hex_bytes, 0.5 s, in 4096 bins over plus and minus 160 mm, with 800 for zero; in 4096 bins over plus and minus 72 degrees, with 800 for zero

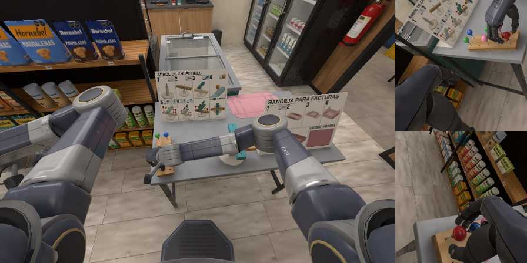R -181 621 279, 0 100 0, -83 0 56, 36, tips 15 21 124, 23 72 125, 6 73 125, -10 40 66, -21 39 60. L -437 497 226, 0 100 -1, -55 0 -83, 96, tips 15 12 123, 21 -106 124, 4 -106 125, -13 -107 122, -28 -104 102. Base. Head 0 52. Camera 1518, 0 79 61, 100 0 0

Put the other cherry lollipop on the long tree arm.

7F7810804800800800BFD80483C8008017B58018007A9802800800800800800800800800800800800800000800800800800800800800800800800800800800800800800800800800800
